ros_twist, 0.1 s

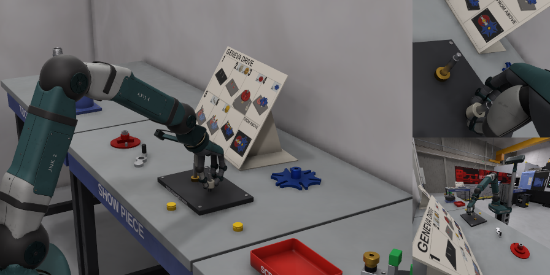R 542 312 41, 1 0 -100, 85 52 1, 16, tips 14 31 123, 24 62 125, 6 62 125. Base. Camera 101 -1274 762, 25 91 -34, 96 -27 -1

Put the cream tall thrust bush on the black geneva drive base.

twist: {linear: {x: -0.007, y: 0.001, z: -0.017}, angular: {x: 0.00, y: 0.00, z: 0.00}}
gripper: {position: 0.001}
thumb: {thumb_x: 0.000, thumb_y: 0.000, thumb_z: 0.000}
index: {index_x: 0.000, index_y: 0.000, index_z: 0.000}
middle: {middle_x: 0.000, middle_y: 0.000, middle_z: 0.000}
cmd_vel: {linear: {x: 0.000, y: 0.000}, angular: {z: 0.00}}
